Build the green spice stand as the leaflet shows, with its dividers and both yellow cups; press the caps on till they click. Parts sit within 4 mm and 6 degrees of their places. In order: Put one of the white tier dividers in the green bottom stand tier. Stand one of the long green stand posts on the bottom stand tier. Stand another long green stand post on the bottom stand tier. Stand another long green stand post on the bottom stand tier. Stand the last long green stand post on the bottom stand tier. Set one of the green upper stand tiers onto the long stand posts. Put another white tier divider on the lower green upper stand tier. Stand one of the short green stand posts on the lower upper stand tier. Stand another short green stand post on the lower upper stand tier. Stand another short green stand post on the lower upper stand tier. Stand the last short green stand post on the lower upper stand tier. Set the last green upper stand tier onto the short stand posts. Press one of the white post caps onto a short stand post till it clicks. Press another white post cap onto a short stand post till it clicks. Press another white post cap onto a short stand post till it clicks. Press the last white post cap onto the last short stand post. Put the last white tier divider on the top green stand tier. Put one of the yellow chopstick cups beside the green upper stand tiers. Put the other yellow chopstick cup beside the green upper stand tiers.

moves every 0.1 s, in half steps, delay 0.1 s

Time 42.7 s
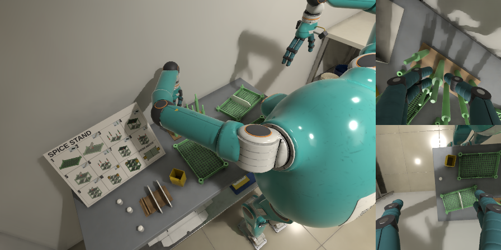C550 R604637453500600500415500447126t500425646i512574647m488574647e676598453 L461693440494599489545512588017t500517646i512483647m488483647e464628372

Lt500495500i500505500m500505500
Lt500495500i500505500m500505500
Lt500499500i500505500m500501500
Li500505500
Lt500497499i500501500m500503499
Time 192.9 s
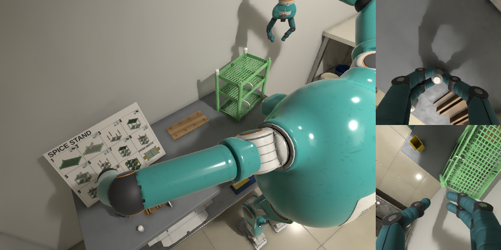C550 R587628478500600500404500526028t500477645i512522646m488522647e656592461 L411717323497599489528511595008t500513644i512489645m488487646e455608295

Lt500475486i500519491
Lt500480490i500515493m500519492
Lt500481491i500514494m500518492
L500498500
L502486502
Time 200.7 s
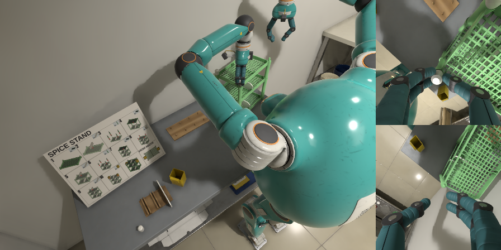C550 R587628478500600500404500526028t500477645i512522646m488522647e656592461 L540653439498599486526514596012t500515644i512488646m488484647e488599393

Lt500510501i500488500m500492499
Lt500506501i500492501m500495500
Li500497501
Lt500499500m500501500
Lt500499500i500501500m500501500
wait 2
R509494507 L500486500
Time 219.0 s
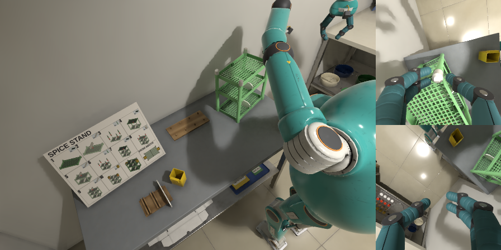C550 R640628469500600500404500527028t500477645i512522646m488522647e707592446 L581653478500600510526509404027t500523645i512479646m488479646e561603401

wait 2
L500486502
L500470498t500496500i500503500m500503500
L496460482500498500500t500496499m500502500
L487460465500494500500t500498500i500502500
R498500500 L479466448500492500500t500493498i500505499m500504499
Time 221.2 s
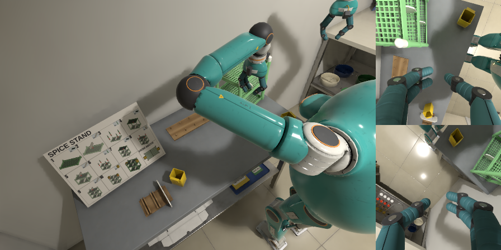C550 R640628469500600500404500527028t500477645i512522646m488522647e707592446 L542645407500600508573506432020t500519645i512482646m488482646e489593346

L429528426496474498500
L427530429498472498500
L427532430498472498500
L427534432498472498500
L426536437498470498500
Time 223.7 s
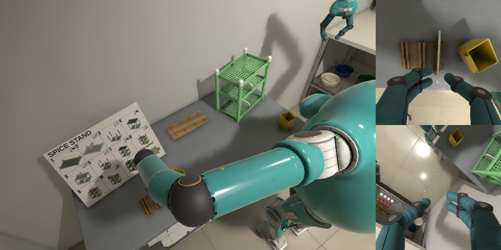C550 R640628469500600500404500527028t500477645i512522646m488522647e707592446 L449699335501600501585499553020t500519645i512482646m488482646e491601286

L500514500
L500528500
L500544500
L500552500t500496500i500504500m500503500
L502548498m500504500
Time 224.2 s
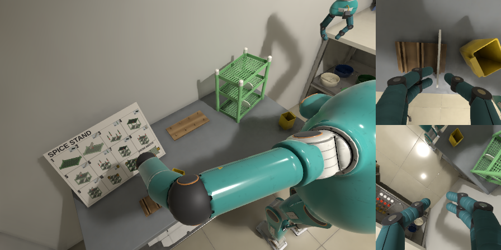C550 R640628469500600500404500527028t500477645i512522646m488522647e707592446 L449707335500600500585499553020t500519645i512482646m488482646e489605289

L500534500500498500500t500496500i500505500m500504500
L500518500t500496500i500505500m500504500
Lt500496500m500504500
Lt500498499i500502499m500502499
Lt500490496i500508497m500508497
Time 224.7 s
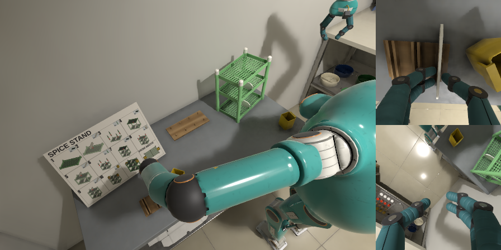C550 R640628469500600500404500527028t500477645i512522646m488522647e707592446 L449713334501600500584499554007t500513645i512489646m488488646e488607290

Lt500496500i500504500m500504500
Lm500502501
Lt500496498i500504498m500502499
Lt500484491i500512493m500511494
Lt500475483i500520488m500519489
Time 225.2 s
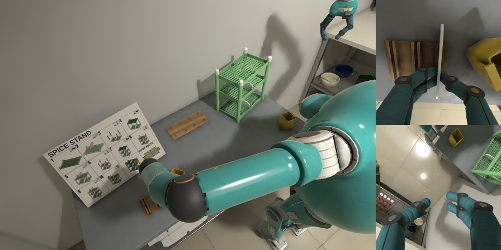C550 R640628469500600500404500527028t500477645i512522646m488522647e707592446 L449713334500600500584499554001t500510645i512492646m488491646e488607290

Li500520489m500519490
Lt500476485i500521489m500519490
hold
hold
L500486502
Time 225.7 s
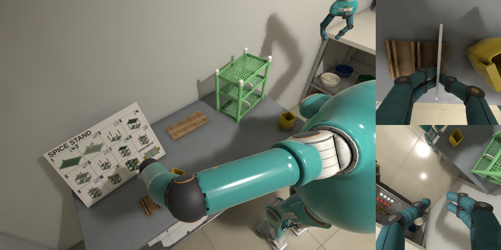C550 R640628469500600500404500527028t500477645i512522646m488522647e707592446 L449713334500600500584499554000t500507643i512492645m488492645e488607290

L500470504
L505448512500498500500
L510430521
L517418535498498502500
L524414546498496502500
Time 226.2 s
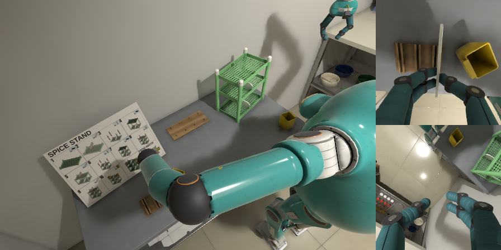C550 R640628469500600500404500527028t500477645i512522646m488522647e707592446 L452697339500600500583500555000t500507643i512493645m488492645e490601287

L531416553
L536420559498498500500
L540426563498496500500
L546430564498496500500
L548434566498496500500
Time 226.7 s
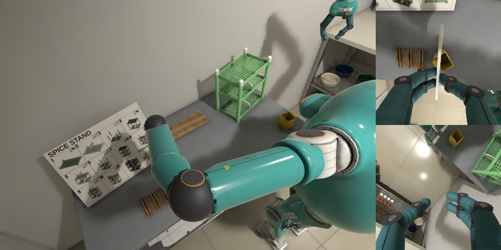C550 R640628469500600500404500527028t500477645i512522646m488522647e707592446 L461678354498600499581502558000t500507643i512493645m488492645e491598288

L551438568
L553444569500496502500
L553446569498496502500e482502548
L557448573e482498562
L559452575498496500500e482500568
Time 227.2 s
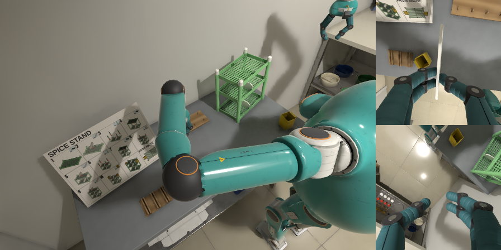C550 R640627469500600500404500527028t500477645i512522646m488522647e707592446 L477659375497600498580504560000t500507643i512493645m488492645e486599301

L559458573498496500500e483508574
L559458575500496502500e487504580
L559460577e494498585
L563464576498498500500
L563466576498496500500
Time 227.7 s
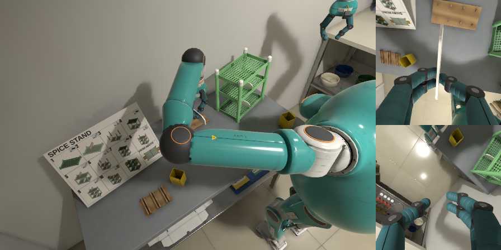C550 R640628469500600500404500527028t500477645i512522646m488522647e707592446 L492649393495600497578505563000t500507643i512493645m488492645e483599319

L564470578
L564470580500496502500
L566474580
L566478580500498502500e535482593
L566480578500496502500e544466586
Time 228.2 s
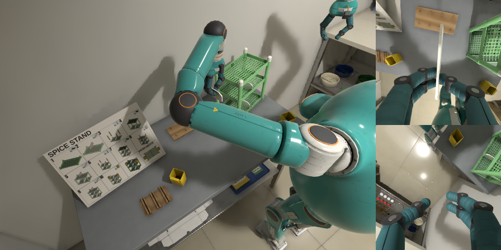C550 R640628469500600500404500527028t500477645i512522646m488522647e707592446 L510641415494600496575507565000t500507643i512493645m488492645e488598346

L566482580500496502500e552468585
L564486580500496502500
L566490582
L566494582500498500500
L564498582500496502500
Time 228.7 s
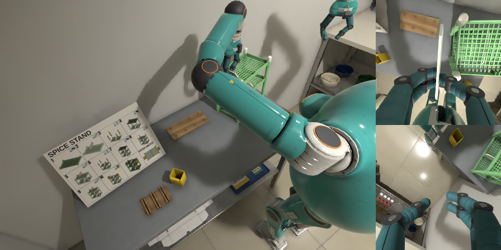C550 R640628469500600500404500527028t500477645i512522646m488522647e707592446 L530637439493600494573509568000t500507643i512493645m488492645e507592374

L564502582500496502500
L564508582500496502500
L562516583
L553526573500498502500
L544534564500498502500
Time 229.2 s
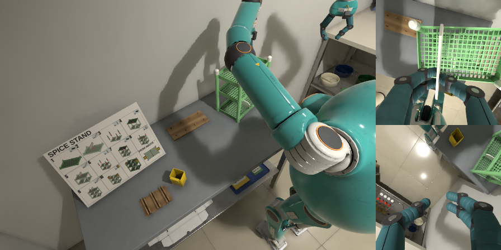C550 R640628469500600500404500527028t500477645i512522646m488522647e707592446 L547641461492599493570511570000t500507643i512493645m488492645e534595394

L528536546
L512532523502498502500
L503522510
hold
hold
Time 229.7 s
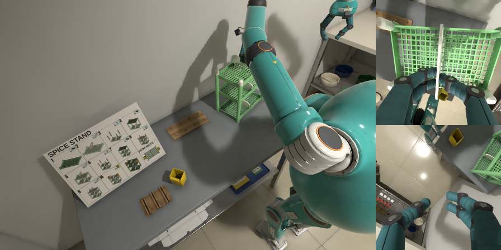C550 R640628469500600500404500527028t500477645i512522646m488522647e707592446 L551647467491599493569511571000t500507643i512493645m488492645e546599398

hold
hold
L500504500504500496500
L500508500505500493500t500477486i500522488m500520490
L500510498505502493500
L502510498505502493500
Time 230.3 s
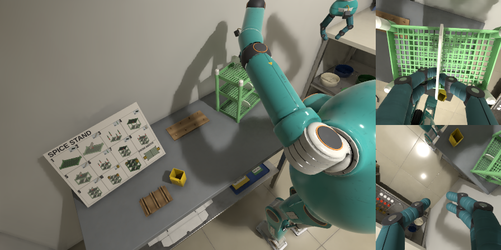C550 R640628469500600500404500527028t500477645i512522646m488522647e707592446 L551649468494600495570508571000t500507643i512493645m488492645e542600397

L502508500505500493500
L500510500
L500512500
L498512500
L500516500
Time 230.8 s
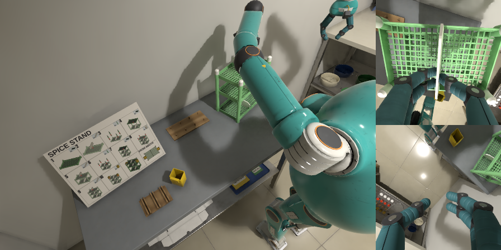C550 R640628468500600500404500527028t500477645i512522646m488522647e707592446 L552651467497600499570503571000t500507643i512493645m488492645e536601396

L500500500
L500498502
L500498502
hold
hold
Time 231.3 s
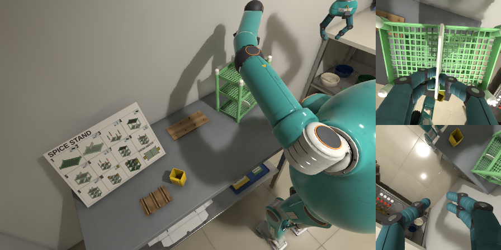C550 R640628469500600500404500527028t500477645i512522646m488522647e707592446 L552650468497600498570503571000t500507643i512493645m488492645e537601396

hold
L500492500
L500486500
hold
Lt500478487
